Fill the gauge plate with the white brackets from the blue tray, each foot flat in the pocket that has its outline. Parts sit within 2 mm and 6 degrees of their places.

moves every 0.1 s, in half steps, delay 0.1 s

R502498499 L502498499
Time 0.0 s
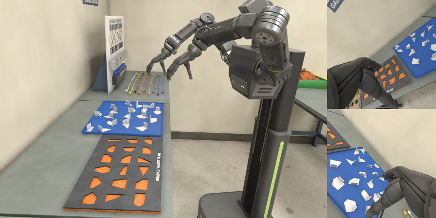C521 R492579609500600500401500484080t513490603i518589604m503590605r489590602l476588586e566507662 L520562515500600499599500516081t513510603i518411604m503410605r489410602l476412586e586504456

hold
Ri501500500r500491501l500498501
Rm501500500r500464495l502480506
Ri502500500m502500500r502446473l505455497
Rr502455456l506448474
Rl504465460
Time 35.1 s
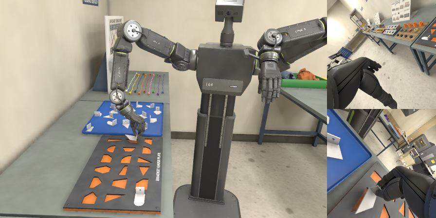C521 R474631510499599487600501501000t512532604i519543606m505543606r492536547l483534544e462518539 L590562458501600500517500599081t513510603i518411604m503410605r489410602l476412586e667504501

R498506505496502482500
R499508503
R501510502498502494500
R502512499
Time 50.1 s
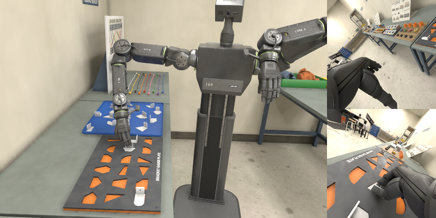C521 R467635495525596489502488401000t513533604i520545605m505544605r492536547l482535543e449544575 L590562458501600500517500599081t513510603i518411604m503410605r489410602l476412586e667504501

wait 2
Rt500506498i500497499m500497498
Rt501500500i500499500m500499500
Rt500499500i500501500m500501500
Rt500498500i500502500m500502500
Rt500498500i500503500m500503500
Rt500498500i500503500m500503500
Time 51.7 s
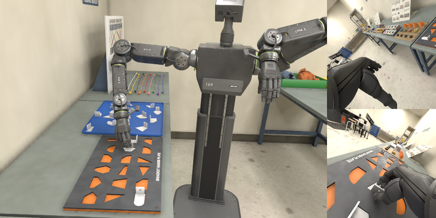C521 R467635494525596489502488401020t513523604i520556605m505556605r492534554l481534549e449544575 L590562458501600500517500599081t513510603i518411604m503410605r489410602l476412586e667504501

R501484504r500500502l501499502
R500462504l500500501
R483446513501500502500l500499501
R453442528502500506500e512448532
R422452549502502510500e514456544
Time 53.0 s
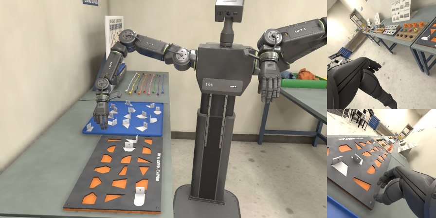C521 R431625521506600492500492400020t513523604i520556605m505556605r492534556l482533550e456532594 L590562458501600500517500599081t513510603i518411604m503410605r489410602l476412586e667505501

R424498627505504519500
R432500631506504521500
R440500634506506521500
R448498639506506521500e532504563
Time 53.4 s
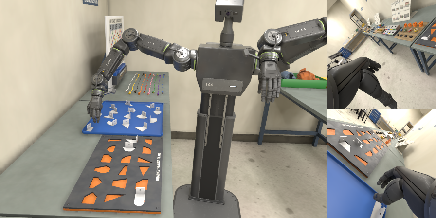C521 R418625541495600494499494400020t513523604i520556605m505556605r492534556l482533550e460531602 L590562458501600500517500599081t513510603i518411604m503410605r489410602l476412586e667505501

R456498643505504519500
R463498645505504519500
R472500645505504519500
R480500638505504519500
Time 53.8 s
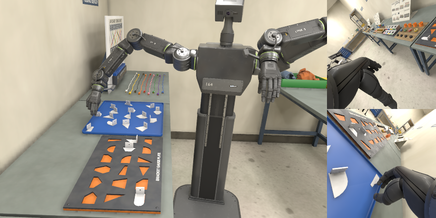C521 R410625563483599497497496400020t513523604i520556605m505556605r492534556l482533550e466532613 L590562458501600500517500599081t513510603i518411604m503410605r489410602l476412586e667504501

R486500627504504518500
R492506603
R495518572503502507500
R499524543
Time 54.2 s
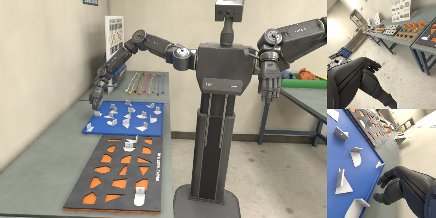C521 R407625583475597499495498400020t513523604i520556605m505556605r492534556l482533550e471535620 L590562459501600500517500599081t513510603i518411604m503410605r489410602l476412586e667504501

hold
hold
hold
hold
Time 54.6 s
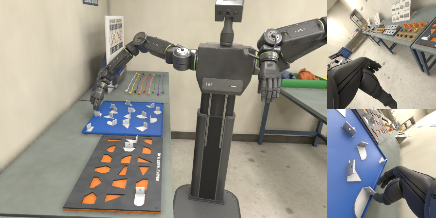C521 R407628586474597500495498400020t513523604i520556605m505556605r492534556l482533550e471537620 L590562458501600500517500599081t513510603i518411604m503410605r489410602l476412586e667504501

R503510501t500503500i500497500m500497500
R501524502502498499500t500505500i500495500m500495500
R501532502i500495500
R500534500t500505500i500495500m500495500
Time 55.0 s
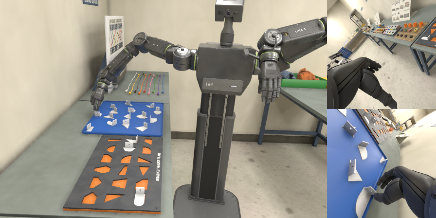C521 R407631587474597500496499400014t513526605i520553605m505553605r492534556l482533550e470539620 L590562458501600500517500599081t513510603i518411604m503410605r489410602l476412586e666504501

R503526501t500504500i500495500m500495500
R503520501t500504500i500495500m500495500
Rt500505500i500494500m500495500
Rt500505500i500494500m500495500
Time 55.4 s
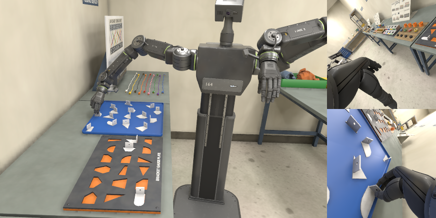C521 R407635587474597500496499400004t513531605i520547606m505547605r492534556l482533550e469542620 L590562458501600500517500599081t513510603i518411604m503410605r489410602l476412586e667504501

Rt500505500m500495500
Rt500503499i499497499m500498499
Rt501509496i498496497m500497497r500500498l500501498
R503496501t501514494i498494497m499495496l501500498
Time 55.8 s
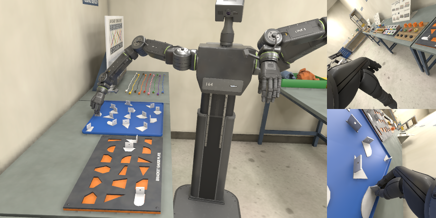C521 R407635586474597500496499400000t513532605i520543606m505545606r492534556l482533550e469542619 L590562458501600500517500599081t513510603i518411604m503410605r489410602l476412586e666504501

R503478501t502515494r500500497
R506454498i498493497m499494497l501500498
R518428480r500500498
R534416459r500500498l500500498e526428505
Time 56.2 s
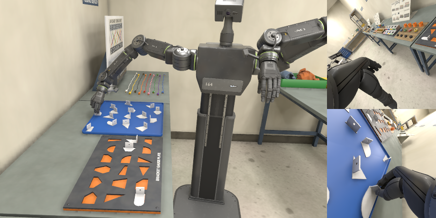C521 R407632586474597501496500400000t513533604i520544606m505545605r492534553l483533548e470537620 L590562459501600500517500599081t513510603i518411604m503410605r489410602l476412586e667504501

R557432431r500500498l500500498
R574458408501500502500
R586482393r500500498l500500498
R589492385501500504500
